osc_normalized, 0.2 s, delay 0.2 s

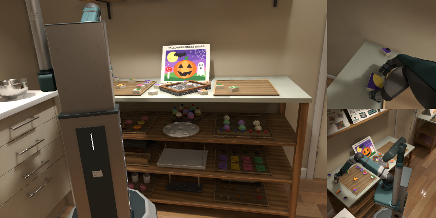R 714 7 47, 10 36 -93, 85 -51 -11, 58, tips 15 11 124, 21 83 126, 4 84 125. Base. Camera -1274 -235 402, 95 -9 -31, -12 -99 -6

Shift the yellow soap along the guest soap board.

[-0.007, 0.001, -0.026, 0.000, 0.000, 0.000, 0.02, 0.000, 0.000, 0.000, 0.000, -0.006, 0.000, 0.000, -0.007, 0.000, 0.000, 0.000, 0.000]
